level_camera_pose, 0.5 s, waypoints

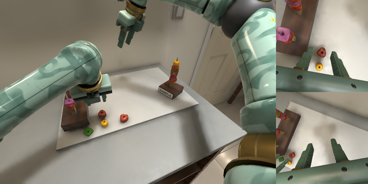R -58 152 528, -36 90 23, 54 0 84, 44. L -154 297 322, -17 90 39, 93 0 38, 44. Base. Head -37 39. Camera 402, 0 62 78, 100 0 0
R485538382464590523554500584044 L462574331483590539593500538044 B500500500 E500500

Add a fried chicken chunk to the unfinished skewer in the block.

L463591331484590540593500538044
